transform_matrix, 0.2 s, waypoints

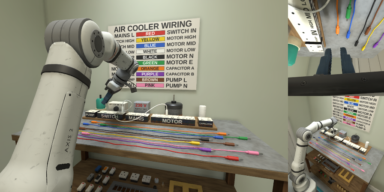R 605 147 121, 3 61 -79, -100 -6 -8, 17. Camera -55 -208 248, 97 22 -14, 22 -97 0
matrix: 0.094 -0.995 0.027 0.605 -0.793 -0.058 0.606 0.147 -0.602 -0.078 -0.795 0.121; gripper: 0.017

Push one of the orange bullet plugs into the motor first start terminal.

matrix: 0.068 -0.997 0.025 0.605 -0.788 -0.038 0.615 0.164 -0.613 -0.061 -0.788 0.084
